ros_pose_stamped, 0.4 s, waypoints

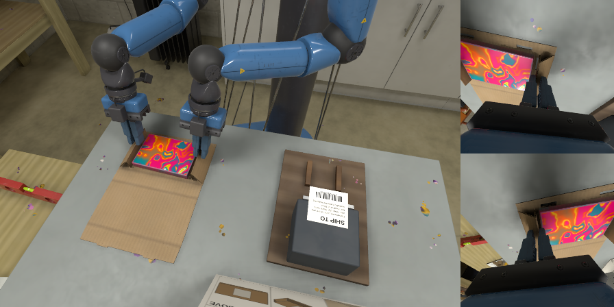R 498 9 822, 17 21 -96, -62 78 6, 11. L 390 154 825, 26 9 -96, -59 80 -8, 9. Base. Camera 572 533 1385, -34 -47 -81, -79 62 -3
right_pose: {position: {x: 0.4977, y: 0.0093, z: 0.8216}, orientation: {x: -0.324, y: 0.936, z: 0.071, w: 0.114}}
right_gripper: {position: 0.0109}
left_pose: {position: {x: 0.3898, y: 0.1539, z: 0.8254}, orientation: {x: -0.315, y: 0.938, z: 0.002, w: 0.142}}
left_gripper: {position: 0.0095}
base: {forward: 0.0000, left: 0.0000, turn_left: 0.000}

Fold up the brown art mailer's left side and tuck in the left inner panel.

right_pose: {position: {x: 0.4969, y: 0.0109, z: 0.8085}, orientation: {x: -0.321, y: 0.937, z: 0.085, w: 0.109}}
right_gripper: {position: 0.0079}
left_pose: {position: {x: 0.3907, y: 0.1528, z: 0.8181}, orientation: {x: -0.313, y: 0.939, z: -0.009, w: 0.143}}
left_gripper: {position: 0.0079}
base: {forward: -0.0001, left: 0.0002, turn_left: 0.001}
